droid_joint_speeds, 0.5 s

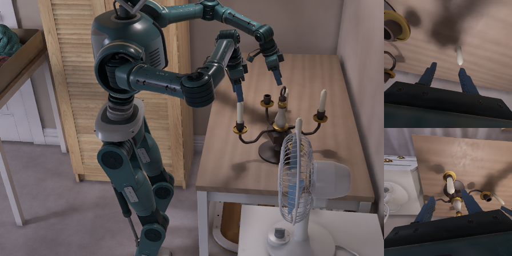R joints 96 38 -86 115 -91 91 -115, 422 -107 1110, 17 3 -99, -21 98 0, 64. L joints 85 41 -93 85 72 -69 45, 595 217 1002, 34 -2 -94, 5 100 0, 54. Torso joints 480. Base. Camera 399 -1610 1940, -8 84 -54, 100 7 -3

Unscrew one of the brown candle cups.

[0.01, 0.00, 0.01, -0.01, 0.02, 0.01, 0.00, 0.42, 0.15, -0.17, -0.01, 0.33, 0.02, -0.18, 0.29, 0.51, -0.008, 0.000, 0.000, 0.000]
